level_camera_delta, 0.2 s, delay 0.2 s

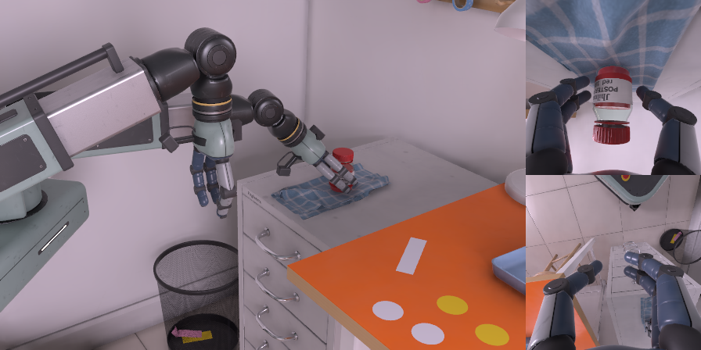R -74 470 871, 0 100 0, -46 1 89, 30, tips 0 -24 145, 12 23 146, -12 23 147. L 167 576 1189, 67 71 23, -32 0 95, 65, tips 0 42 145, 12 -40 147, -12 -40 147. Camera 1271, 0 44 90, 100 0 0

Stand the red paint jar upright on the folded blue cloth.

R500500500500500500501t500501500i500500500m500500500 L498496499500500500516t500508500i500492500m500492500
